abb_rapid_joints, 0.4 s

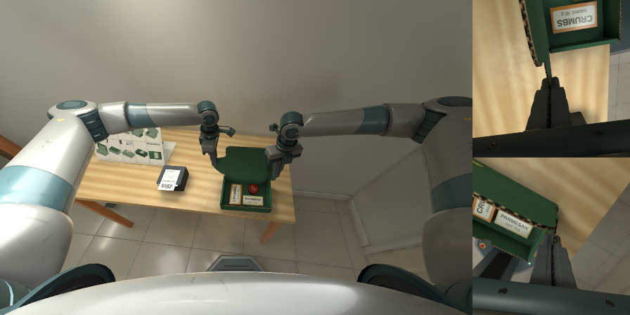R joints 85 40 -105 118 82 -77 63, 496 -173 989, -7 0 -100, 27 -96 -2, 2. L joints 80 28 -96 102 83 -82 -20, 562 100 985, -7 1 -100, -99 8 7, 2. Torso joints 859. Base. Head 0 52. Camera 132 0 1577, 61 0 -79, 0 -100 0
T_ROB_R: MoveAbsJ [85.3,39.5,-104.7,117.5,82.0,-76.6,63.5], vmax, fine, tool0;
T_ROB_R: g_MoveTo 2.2;
T_ROB_L: MoveAbsJ [80.0,27.9,-96.2,101.6,82.5,-82.5,-19.9], vmax, fine, tool0;
T_ROB_L: g_MoveTo 2.4;
Set_torso [858.7];
Set_base [0.0,0.0,0.0];
Set_head [0.1,52.0];

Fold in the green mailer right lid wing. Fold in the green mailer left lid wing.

T_ROB_R: MoveAbsJ [84.2,37.3,-103.1,117.2,82.0,-77.8,87.1], vmax, fine, tool0;
T_ROB_R: g_MoveTo 3.0;
T_ROB_L: MoveAbsJ [80.2,27.9,-96.1,101.7,82.7,-82.7,-19.9], vmax, fine, tool0;
T_ROB_L: g_MoveTo 3.1;
Set_torso [857.6];
Set_base [0.1,0.0,0.0];
Set_head [0.0,52.0];
